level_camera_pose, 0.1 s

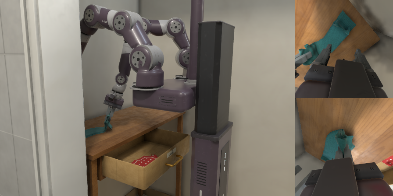R -206 335 1223, -34 94 0, 94 34 6, 8. L -367 272 1140, -1 100 0, -100 -1 4, 77. Base. Camera 1203, 0 18 98, 100 0 0
R448584556466594500594534506008 L408568535499600500400499504077 B500500500

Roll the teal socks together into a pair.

R448583556460592500592540506004 L408568535498600500400498498077
